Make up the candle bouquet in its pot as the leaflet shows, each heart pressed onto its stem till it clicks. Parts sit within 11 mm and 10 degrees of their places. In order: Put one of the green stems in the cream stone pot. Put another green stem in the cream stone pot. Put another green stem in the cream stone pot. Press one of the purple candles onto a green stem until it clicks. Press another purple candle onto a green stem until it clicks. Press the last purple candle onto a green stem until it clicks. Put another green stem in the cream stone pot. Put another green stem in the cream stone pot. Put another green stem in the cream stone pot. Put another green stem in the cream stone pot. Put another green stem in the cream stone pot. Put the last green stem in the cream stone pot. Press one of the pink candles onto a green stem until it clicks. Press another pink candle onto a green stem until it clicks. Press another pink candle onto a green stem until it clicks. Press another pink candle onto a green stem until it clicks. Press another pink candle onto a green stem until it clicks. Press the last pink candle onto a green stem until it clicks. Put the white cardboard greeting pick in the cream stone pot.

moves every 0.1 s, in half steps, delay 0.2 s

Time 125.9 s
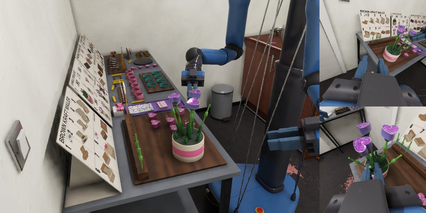C528 R527611464486552416401497514011e594593566 L568600379412534533535500594030e632588439

hold
hold
R498502498
R496506498
R498508498
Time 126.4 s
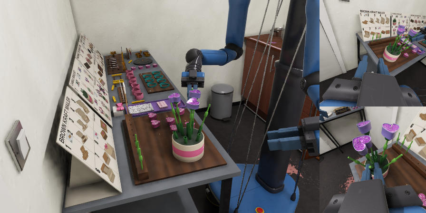C528 R527611463486552416401497514011e594593565 L568600379412534533535500594030e632588439

R498510498
R498512498
R498516496
R500518494
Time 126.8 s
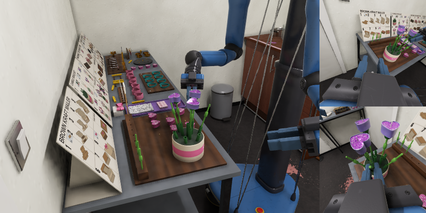C528 R526614463487552416401497514011e594593565 L568600379412534533535500594030e632588439

R500516494
R500516496
R500516496
R500516496
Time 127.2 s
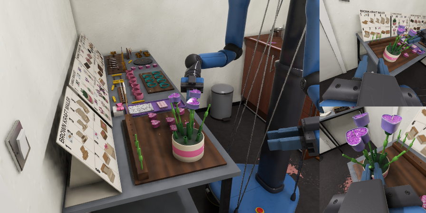C528 R526618462486552416401497514011e593593565 L568600379412534533535500594030e632588439

R500512496
R500506498
hold
R500502500500500500500
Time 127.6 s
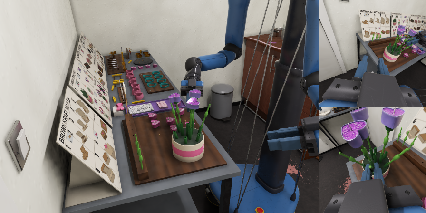C528 R526620461486552415401497514011e593593564 L568600379412534533535500594030e632588439

hold
R500502500500500500517
hold
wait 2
R500502498
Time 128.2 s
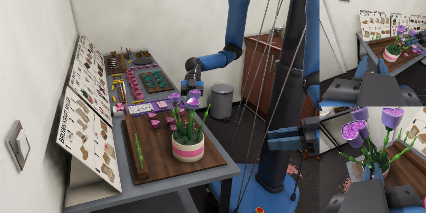C528 R526620461486551415401497514013e593593565 L568600379412534533535500594030e632588439

hold
R500498502
R500496506
R502492512
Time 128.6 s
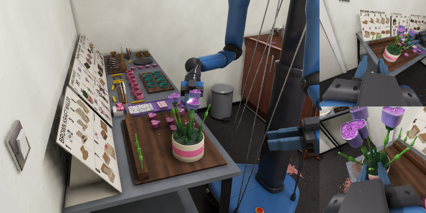C528 R526620461486551415401497514028e593593565 L568600379412534533535500594030e632588439

R505488522
R505482530
R505480534
R505480532
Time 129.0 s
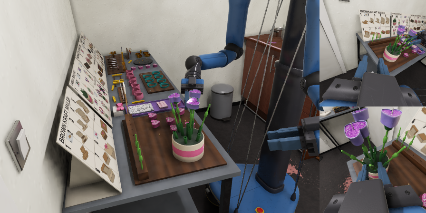C528 R526618465486551415401497514028e596593567 L568600379412534533535500594030e632588439

R505484524
R502490514
R500496506
R500498502
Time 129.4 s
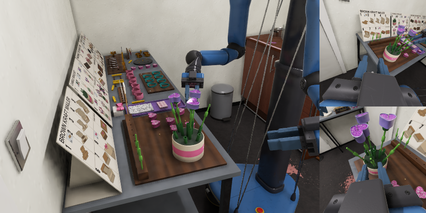C528 R527614471486551415401497514028e599593569 L568600379412534533535500594030e632588439

hold
hold
R496498504 L494502502500500498503
R492498508 L484504507
R489498516 L472508511498500496500
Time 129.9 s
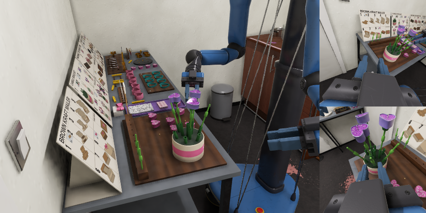C528 R527614471486551415401497514028e599593569 L568600379412534533535500594030e632588439

R485498525498498500500 L463512515498498492495
R481496531496498500500 L451516520498498490500
R475496537496498500500 L439518524496500488500
R469494543496498500500 L433520526496500488505
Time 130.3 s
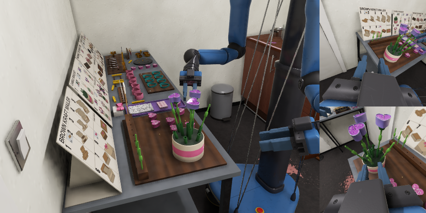C528 R524614475487550415401497514028e599593569 L561602382413538532534500594033e629589441

R464492547496498500500 L433522528496498488500
R462492547494498500500 L433522528496498486500
R460492545494500498529 L431522526496498486500
R457490543494500498500 L431522526496498488500
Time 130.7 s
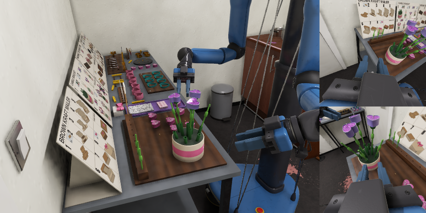C528 R517612485488547413401497512028e597593568 L546607388417547530534500594028e625589444

R455488544494498500500 L433522526496498488500
R455488542496498500500 L433522526496498486500
R453486540496498500500 L433520526496498486500
R453488538494498500500 L433520526496498488500
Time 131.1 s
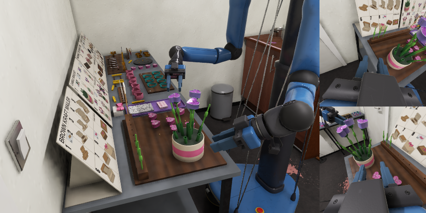C528 R508610495489543410401498511055e591593566 L531612394422556528533499594028e620588444

R453488536494498500500 L433520528496498488500
R453486536494500500500 L433520528496498486500
R451486538494500498500 L433520526494498486500
R451486538494498498500 L433520526494498488500
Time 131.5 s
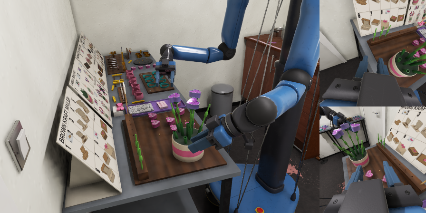C528 R497607504491539408400499510057e582592566 L515617400428565525532499595028e612586443

R451486536494498500500 L433522526496498488500
R453486536494500500500 L433522524496498486500
R455484536494500500500 L435522524496498486500
R459486533494498500500 L437522526496498488500
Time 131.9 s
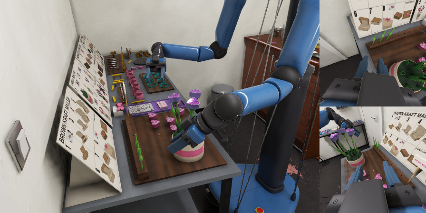C528 R487604512492534406400500508057e571589567 L500622406435573521530500595028e601582442

R463488529494498500500 L441520524496498490500
R471492525496500500500 L453522520496498492500
R477492521498500500500 L466524513
R484494513498500500500 L480520507
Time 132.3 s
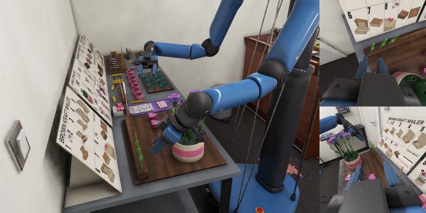C528 R478601519493530405400500508057e562586570 L486627412441579518529500596028e589575441

R490494508 L490514502
L496506500
hold
hold
